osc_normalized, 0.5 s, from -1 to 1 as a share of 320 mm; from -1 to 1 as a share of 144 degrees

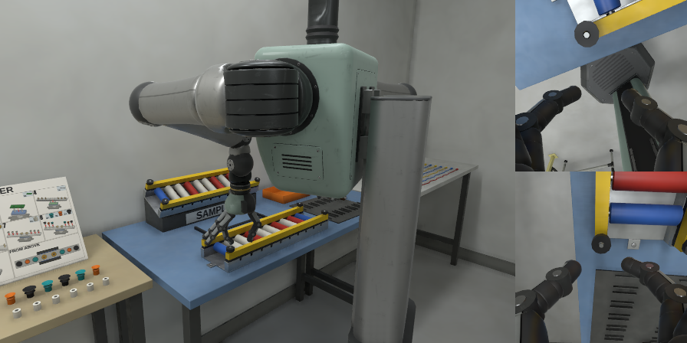R 201 -629 144, 0 0 -100, 97 -23 0, 40, tips 0 -29 145, 23 102 129, 0 28 147, -23 102 129. L 320 -136 131, 1 0 -100, -72 -69 0, 40, tips 0 30 145, 23 -101 131, 0 -28 146, -23 -103 129. Base. Camera -172 729 579, 44 -87 -23, -89 -45 0

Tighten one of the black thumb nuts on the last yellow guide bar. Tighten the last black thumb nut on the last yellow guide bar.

[-0.001, -0.002, 0.004, 0.000, 0.000, 0.000, 0.37, 0.000, 0.000, 0.000, 0.000, 0.000, 0.000, 0.000, 0.000, 0.000, 0.000, 0.000, 0.000, -0.169, 0.077, 0.035, 0.000, 0.000, 0.000, 0.36, 0.000, 0.000, 0.000, 0.000, 0.000, 0.000, 0.000, 0.000, 0.000, 0.000, 0.000, 0.000, 0.000, 0.000, 0.000]
